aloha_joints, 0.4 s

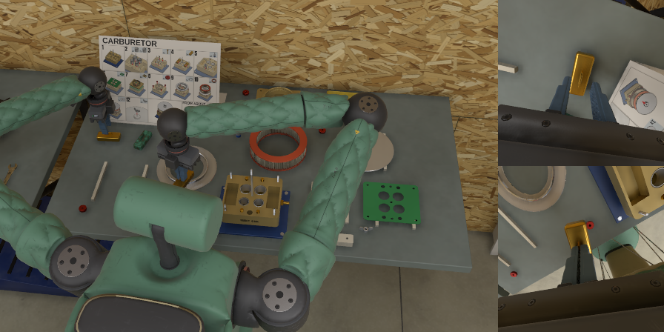R joints 105 18 -85 127 106 -89 -55, 456 114 190, 0 1 -100, -27 -96 -1, 2. L joints 110 69 -112 107 -85 84 -46, 718 473 58, 0 0 -100, 99 13 0, 30. Torso joints 531. Base. Camera -575 -334 1512, 63 15 -76, 21 -98 -2
[1.912, 1.205, -1.963, 1.872, -1.485, 1.461, -0.806, 0.27, 1.826, 0.315, -1.478, 2.217, 1.854, -1.552, -0.954, 0.02, 0.531, 0.000, 0.000, 0.000]

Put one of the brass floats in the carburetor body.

[1.912, 1.206, -1.962, 1.870, -1.483, 1.463, -0.809, 0.27, 1.858, 0.537, -1.393, 2.274, 1.966, -1.651, -1.203, 0.00, 0.529, 0.000, 0.000, 0.000]
